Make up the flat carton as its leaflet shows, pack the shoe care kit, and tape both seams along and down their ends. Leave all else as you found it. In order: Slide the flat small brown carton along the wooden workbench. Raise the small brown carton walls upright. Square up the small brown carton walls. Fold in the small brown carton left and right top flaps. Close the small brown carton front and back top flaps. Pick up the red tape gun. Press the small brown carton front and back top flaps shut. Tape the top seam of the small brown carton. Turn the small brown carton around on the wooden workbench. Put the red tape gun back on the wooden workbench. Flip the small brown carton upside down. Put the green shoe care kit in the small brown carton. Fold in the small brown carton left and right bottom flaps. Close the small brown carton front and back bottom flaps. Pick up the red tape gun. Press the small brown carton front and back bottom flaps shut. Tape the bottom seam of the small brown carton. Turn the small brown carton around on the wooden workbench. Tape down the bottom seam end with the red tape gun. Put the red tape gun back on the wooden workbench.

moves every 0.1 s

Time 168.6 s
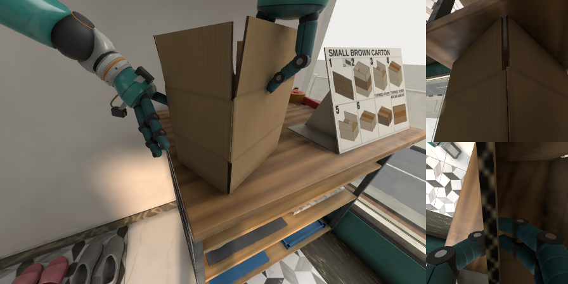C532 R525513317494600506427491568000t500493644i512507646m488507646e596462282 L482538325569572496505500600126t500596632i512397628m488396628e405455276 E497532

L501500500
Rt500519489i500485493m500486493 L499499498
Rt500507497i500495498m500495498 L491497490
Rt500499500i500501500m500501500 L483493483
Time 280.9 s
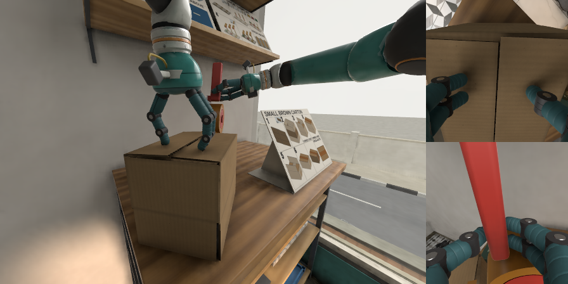C514 R505490385405523520527530591015t500483645i512515646m488517646e569479299 L486517321504599513404500528067t500543646i512458647m488459647e446422260 E488514

R500499500494500501500
R500496500496500501500
R499493500
R499491500 Lt500502500
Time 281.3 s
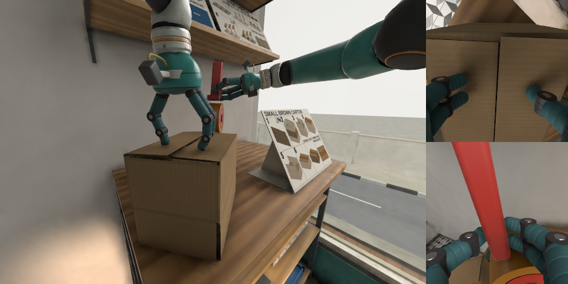C514 R505489385404522519526534590016t500483645i512514646m488517646e566477300 L486517321504599513404500528067t500543646i512458647m488459647e446422260 E488514

R500491500
hold
hold
R500499499
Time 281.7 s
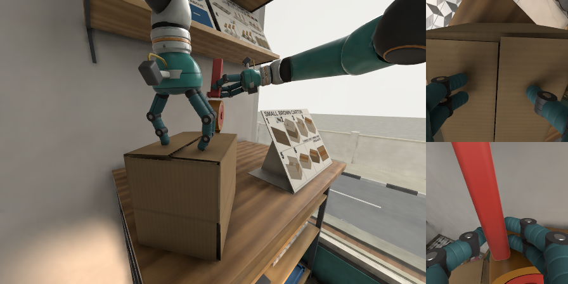C514 R505487385405522520526534590016t500483645i512514646m488517646e566476300 L486517321504599513404500528067t500543646i512458647m488459647e446422260 E488514

hold
R500499500
hold
hold
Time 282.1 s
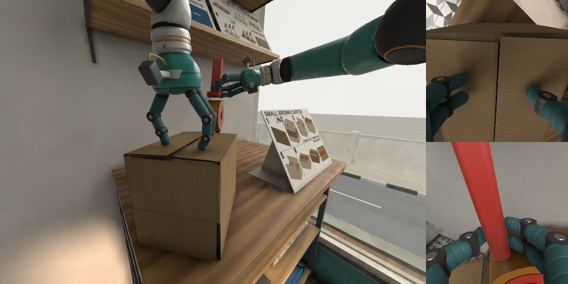C514 R505487385404522519526534590016t500483645i512514646m488517646e566476300 L486517321504599513404501528067t500543646i512458647m488459647e445422260 E488514

R500496499501500500500
R500492498503500499500
R501491498505500499500
R500492499505500498500
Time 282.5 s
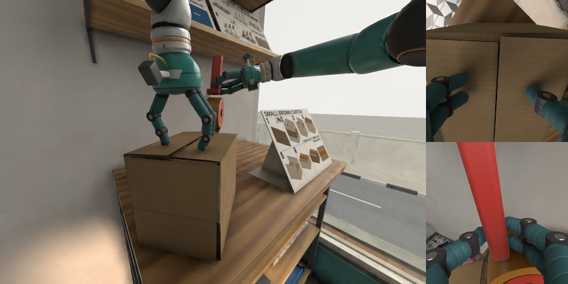C514 R505484385405523521527529592015t500483645i512515646m488517646e571477299 L486517321504599513404501528067t500543646i512458647m488459647e445423260 E488514

R500492499505500498500
R499490498505500499500
R500491499505501499500 Li500497500
R500490500505501499500t500526486m500477490
